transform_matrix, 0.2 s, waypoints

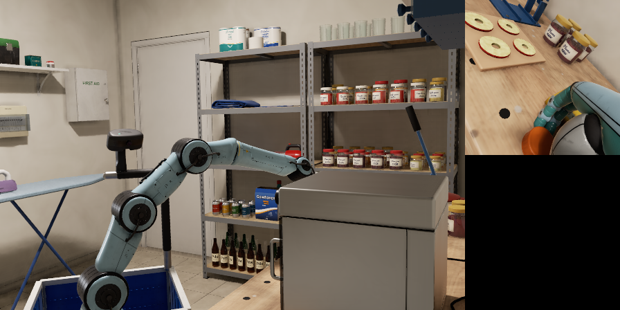R 90 826 22, 0 0 -100, 30 95 0, 39, tips 18 28 147, 28 85 149, 7 86 148, -12 48 76, -25 47 69. Camera 1584 51 470, -96 26 -10, 26 97 -3
matrix: -0.955 0.298 0.001 0.090 0.298 0.955 -0.003 0.826 -0.002 -0.003 -1.000 0.022; gripper: 0.039; thumb: 0.018 0.028 0.147; index: 0.028 0.085 0.149; middle: 0.007 0.086 0.148; ring: -0.012 0.048 0.076; little: -0.025 0.047 0.069

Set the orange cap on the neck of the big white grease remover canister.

matrix: -0.981 0.194 0.001 0.097 0.194 0.981 -0.002 0.827 -0.002 -0.002 -1.000 0.100; gripper: 0.024; thumb: 0.021 0.065 0.134; index: 0.026 0.065 0.144; middle: 0.006 0.066 0.142; ring: -0.011 0.049 0.069; little: -0.025 0.048 0.062
